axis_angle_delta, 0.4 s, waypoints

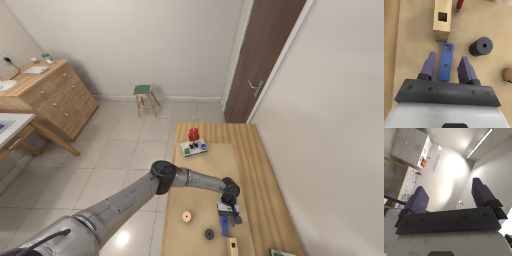R -157 -241 988, -85 49 -20, -41 -35 84, 94. L 336 -103 61, -66 -25 -71, -35 94 0, 48. Base. Head 25 51. Camera 229 32 833, 57 27 -78, 43 -90 0

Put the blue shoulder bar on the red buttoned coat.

right position: 0.0 0.0 0.0
left position: 0.1 0.0 -2.4; rotation: -0.24 -0.47 0.85 0.2
base: 0.0 0.0 0.0
